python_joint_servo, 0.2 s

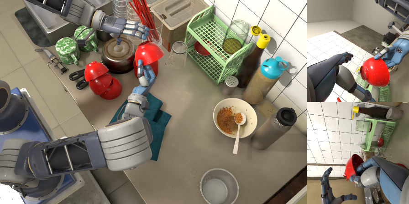R joints 41 52 36 133 122 79 -58, 674 -52 282, 26 76 60, 90 3 -43, 0, tips 13 30 104, 17 40 104, 3 39 104, -10 40 102. L joints 36 23 33 125 -75 -54 22, 685 16 311, 47 -49 -73, -34 66 -67, 81, tips 13 31 89, 18 -110 90, 3 -110 91, -10 -111 88. Torso joints 554. Camera 376 -510 1090, 26 35 -90, 81 -59 1
right.servo_j([0.720, 0.914, 0.624, 2.324, 2.135, 1.381, -1.017])
right.gripper.move(0.000)
right.move_thumb(0.013, 0.030, 0.104)
right.move_index(0.017, 0.040, 0.104)
right.move_middle(0.003, 0.039, 0.104)
right.move_ring(-0.010, 0.040, 0.102)
left.servo_j([0.621, 0.404, 0.570, 2.176, -1.312, -0.944, 0.379])
left.gripper.move(0.081)
left.move_thumb(0.013, 0.031, 0.089)
left.move_index(0.018, -0.110, 0.090)
left.move_middle(0.003, -0.110, 0.091)
left.move_ring(-0.010, -0.111, 0.088)
torso.move(0.554)

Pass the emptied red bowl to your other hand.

right.servo_j([0.678, 0.932, 0.648, 2.326, 2.188, 1.395, -1.048])
right.move_thumb(0.013, 0.054, 0.093)
right.move_index(0.016, 0.022, 0.094)
right.move_middle(0.004, 0.035, 0.102)
right.move_ring(-0.010, 0.038, 0.101)
left.servo_j([0.615, 0.413, 0.570, 2.175, -1.304, -0.940, 0.367])
left.move_middle(0.003, -0.111, 0.091)
left.move_ring(-0.010, -0.110, 0.088)
